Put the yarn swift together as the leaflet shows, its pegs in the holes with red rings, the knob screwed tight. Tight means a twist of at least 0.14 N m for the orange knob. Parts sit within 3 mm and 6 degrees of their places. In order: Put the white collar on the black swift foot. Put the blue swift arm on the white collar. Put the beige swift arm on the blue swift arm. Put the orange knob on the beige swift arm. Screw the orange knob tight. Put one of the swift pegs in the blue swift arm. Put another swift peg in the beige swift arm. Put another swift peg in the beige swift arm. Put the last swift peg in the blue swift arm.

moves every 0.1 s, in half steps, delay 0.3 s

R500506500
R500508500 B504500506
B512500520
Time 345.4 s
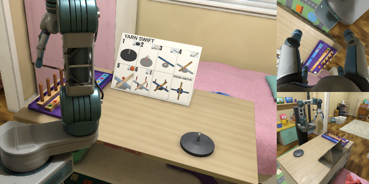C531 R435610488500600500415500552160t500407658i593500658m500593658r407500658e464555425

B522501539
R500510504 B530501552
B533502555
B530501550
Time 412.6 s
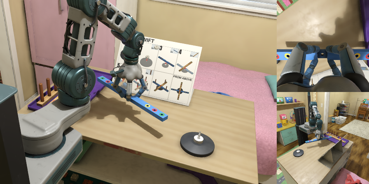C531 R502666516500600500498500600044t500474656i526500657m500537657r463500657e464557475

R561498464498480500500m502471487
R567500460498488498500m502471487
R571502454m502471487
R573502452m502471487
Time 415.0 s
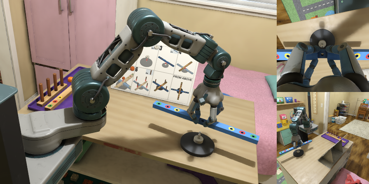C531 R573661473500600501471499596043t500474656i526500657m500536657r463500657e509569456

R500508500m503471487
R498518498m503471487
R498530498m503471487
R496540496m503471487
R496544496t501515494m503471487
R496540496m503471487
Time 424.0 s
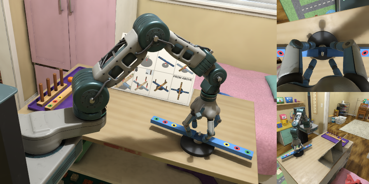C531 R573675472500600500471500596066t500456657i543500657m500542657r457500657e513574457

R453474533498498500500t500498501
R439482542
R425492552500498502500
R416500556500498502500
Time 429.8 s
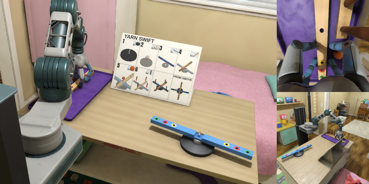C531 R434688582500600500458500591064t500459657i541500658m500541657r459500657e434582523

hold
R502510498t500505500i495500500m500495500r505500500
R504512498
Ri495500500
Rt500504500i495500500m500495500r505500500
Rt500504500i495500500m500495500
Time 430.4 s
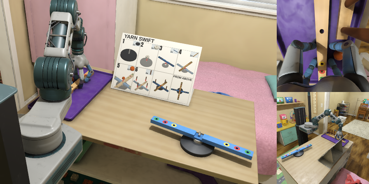C531 R434689582500600500457500591060t500461657i539500658m500539657r461500657e434582523

Rt500505500i495500500r505500500
Rt500501500i499500500m500499500r501500500
Rt500508497i487500495m500488495r513500495
Rt500516493i475500488m500475489r525500489
Rt500522490i466500482m500467483r533500483
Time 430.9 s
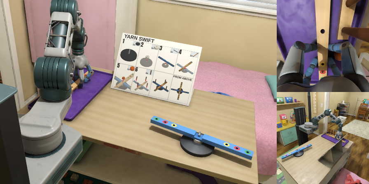C531 R434689582500600500458500591049t500466657i533500658m500534657r466500657e434582523

Rt500520491i468500484m500469485r531500485
R500504500
R500498500
R500492498
R502486498
R506480498
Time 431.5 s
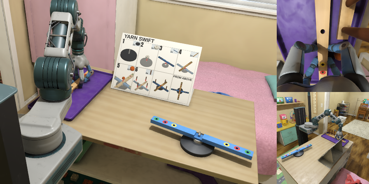C531 R434689582500600500458500591044t500468656i531500657m500531656r468500656e434582523

R508480498
R506490498498500502500
hold
hold
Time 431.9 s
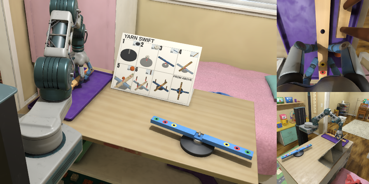C531 R435684582500600501457499590044t500468656i531500657m500531656r468500656e434579522

hold
R502504496500498500500
R504502494
R510500490500496500500
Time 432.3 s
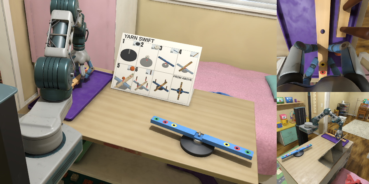C531 R435682581499600500457500590044t500468656i531500657m500531656r468500656e435579521

R516498486498494502500
R520490483498490502500
R523488477500488500500
R527488473500486500500
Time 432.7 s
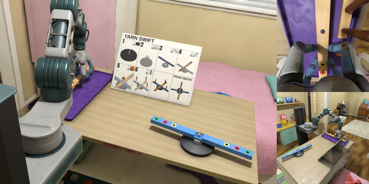C531 R437681580500600500455499589044t500468656i531500657m500531656r468500656e436577520

R533492469498484500500
R531494465498480500500
R527496463498476500500
R527496463498474500500
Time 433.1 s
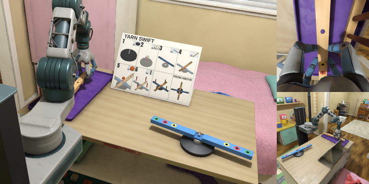C531 R442677575499600500447499585044t500468656i531500657m500531656r468500656e439573515

R529500461498474500500
R529500459498474500500
R529500457498474500500
R535500455500474500500
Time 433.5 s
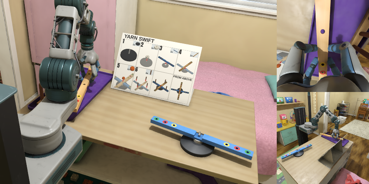C531 R448675567499600500432500574044t500468656i531500657m500531656r468500656e443569510

R541500451498474500500
R549500447498480500500
R557500445498488500500
R564500444
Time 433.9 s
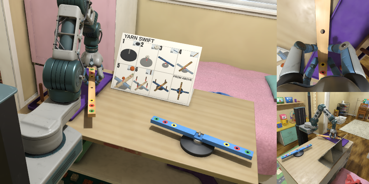C531 R455674557499600500419499559044t500468656i531500657m500531656r468500656e447565503

R565502446
R569504450498504500500
R571504452
R573502454498506500500
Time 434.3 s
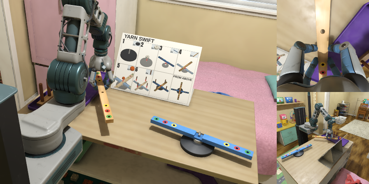C531 R468672545499600500415499552044t500468656i531500657m500531656r468500656e454561494

R571500454500506500500
R571500456500506500500
R573502456498508498500
R573502458498508498500
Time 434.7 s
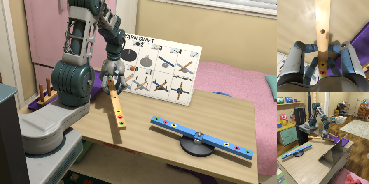C531 R483671535499600500416499555044t500468656i531500657m500531656r468500656e461559487

R575502460498510500500
R577502462498514500500
R579502464500518500500
R577504466500520498500
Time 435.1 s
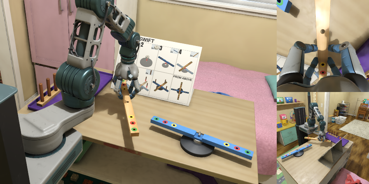C531 R499670526499600500419500559044t500468656i531500657m500531656r468500656e468559481

R577504468500524498500
R579504468498526500500
R579504466498526500500
R579502466500526498500
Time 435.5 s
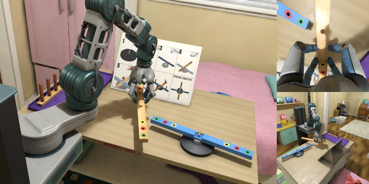C531 R516669518499600500428500570044t500468656i531500657m500531656r468500656e477560477

R577502468500526498500
R577506468500524500500
R579512466500524500500
R581510464500520498500
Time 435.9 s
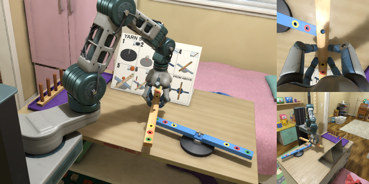C531 R533668511499600500443500582044t500468656i531500657m500531656r468500656e486562475

R581508464498516498500
R581504464500514500500
R579504464500512500500
R575504466500510500500
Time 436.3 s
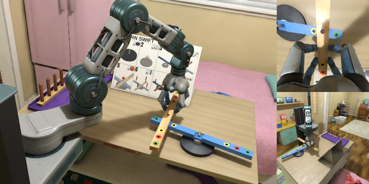C531 R550669503499600500457500591044t500468656i531500657m500531656r468500656e496566472

R567506470500510500500
R561508476500508498500
R555508477500506498500
R543508481498504500500
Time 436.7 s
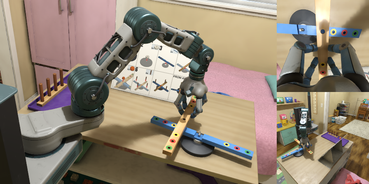C531 R566668496499600500466499594044t500468656i531500657m500531656r468500656e507572469

R534508483498504500500
R528508487
R522508487500502498500
R516508490
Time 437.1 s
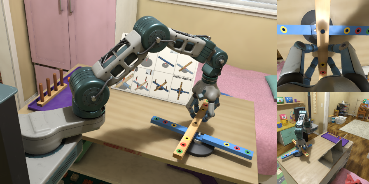C531 R577669491499600500470500595044t500468656i531500657m500531656r468500656e514578467

R510506494
R504506498
hold
hold
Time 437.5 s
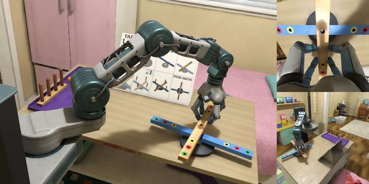C531 R582669489500600500471500596044t500468656i531500657m500531656r468500656e518581465

R500510500
R500514500
R500516500
R498518500
R498518500
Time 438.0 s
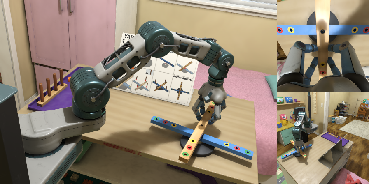C531 R582669488500600500471500596044t500468656i531500657m500531656r468500656e518582465

R500518500t500518493
R500518500500500502500
R500518500
R500518498
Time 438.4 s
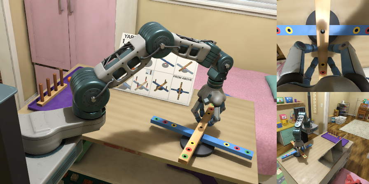C531 R582672488500600500471500596044t500468656i531500657m500531656r468500656e518582465

R498516500
R498514500
R498514500
R500512500
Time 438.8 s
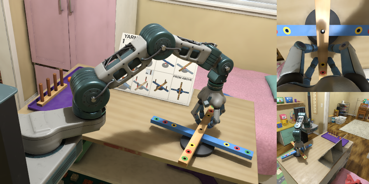C531 R582674488499600500471499596044t500468656i531500657m500531656r468500656e519584465

R500510500
R500510502
hold
hold
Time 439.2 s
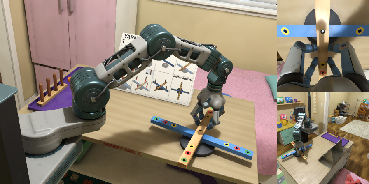C531 R582675488499600500471499596044t500468656i531500657m500531656r468500656e520584465

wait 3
R498510500
R498512498
R498512498
R500512498
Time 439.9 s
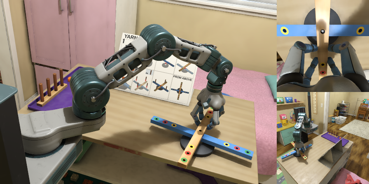C531 R582676489499600500471499596044t500468656i531500657m500531656r468500656e520584466

R500512500
R500512500
R498512500
R498512500
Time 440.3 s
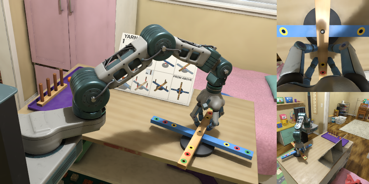C531 R582677488499600500471499596044t500468656i531500657m500531656r468500656e520584466

hold
R500512500
R498512498
R498512498
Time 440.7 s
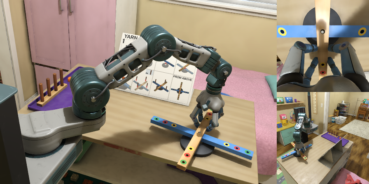C531 R582678488499600500471499596044t500468656i531500657m500531656r468500656e520585466

R500512498
R500514498
R498516498
R498516498
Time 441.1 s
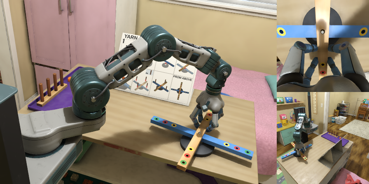C531 R582679488499600500471499596044t500468656i531500657m500531656r468500656e520585466

R498512498
R498512500
R498512500
hold
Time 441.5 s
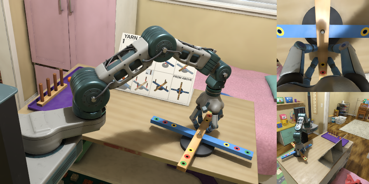C531 R582680488499600500471500596044t500468656i531500657m500531656r468500656e521586466

R500510500
hold
R500508500
hold
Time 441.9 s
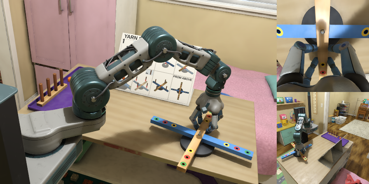C531 R582681488499600500471500596044t500468656i531500657m500531656r468500656e521586466

hold
Rt500509497i484500494m500484494r516500494
Rt500501500i499500500m500501500r499500500
Rt500498500i502500500m500502500r498500500
Rt500496500i504500500m500504500r496500500
R498510500t500491500i510500500m500509500r492500500
Rt500489500i511500500m500511500r490500500
Rt500491501
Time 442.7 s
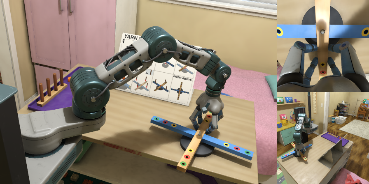C531 R582681488499600500471500596047t500467656i533500657m500533657r466500657e521586466

Rt500497501i504500500m500504501r496500501
hold
hold
R500506500t500501500m500499500
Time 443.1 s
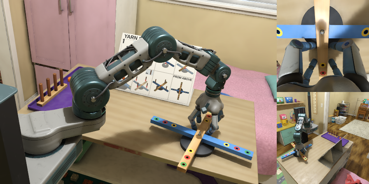C531 R581681488499600500471500596068t500456657i543500657m500543657r457500657e521586466

R500500500
R500490500
R500480498
R496468496
R490458498
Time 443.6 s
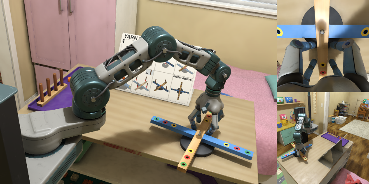C531 R581680488499600500471500596069t500456657i544500657m500544658r456500658e521586466

R480452501
R472456509500500500500
R474470511
R486490506
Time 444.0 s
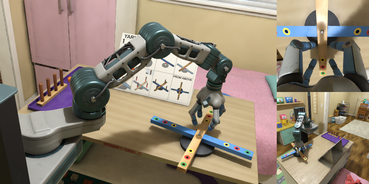C531 R581672488499600500471500596068t500456657i544500657m500544658r456500658e518582465

hold
hold
hold
Rt500498501i504500501m500502501r496500501
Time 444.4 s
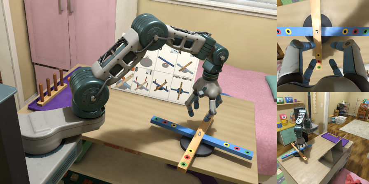C531 R576664489499600500471500596068t500456657i544500657m500544658r456500658e513576465

Rt500486504i520500503m500514504r481500502
Rt500472504i547500500m500532504r450500498
Rt500462500i563500489m500542500r433500486
Rt500465496i554500485m500537496r439500479
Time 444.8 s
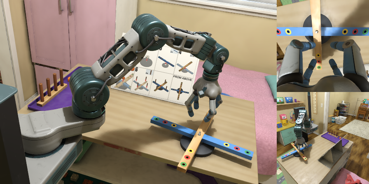C531 R576664489499600500471500596071t500455658i546500658m500545658r455500658e513576465

Rt500477496i534500484m500524495r466500484
Ri517500489r482500488
Rt500496499i511500491r492500494
hold
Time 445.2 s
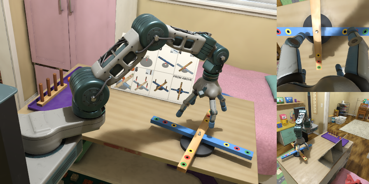C531 R576664489499600500471500596154t500414659i608500650m500586659r388500647e513576465

R496508502t500512500i506500495m500488500
R492506504
R486504506t500511500m500488500
R478504507500502500500t500510499m500489499
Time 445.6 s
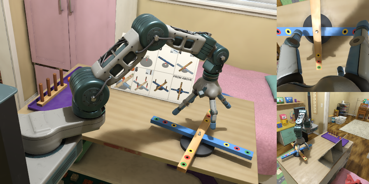C531 R576664489499600500471500596160t500407657i622500640m500593657r376500639e513576465

R466502511t500511500m500489500
R454498515500502500500t500511500m500489500
R441494520t500512500m500488500
R429492524500502500500t500511500m500488500
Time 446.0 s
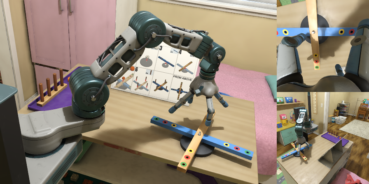C531 R572664491499600500472499596135t500423658i624500638m500577658r376500638e511574466

R421490530500502500500t500511500m500489500
R415488538500504502500t500512500m500488500
R409492544t500512500m500488500
R405498548500502502500t500512500m500488500
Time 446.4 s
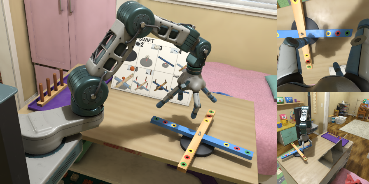C531 R559661495500600501473499596107t500438658i624500638m500564658r376500638e501567467

R405502552500504500500t500512500m500488500
R403504553t500512500m500488500
R405504554498502502500t500513500m500488500
R411502552498504502500t500511500m500487500e443492523
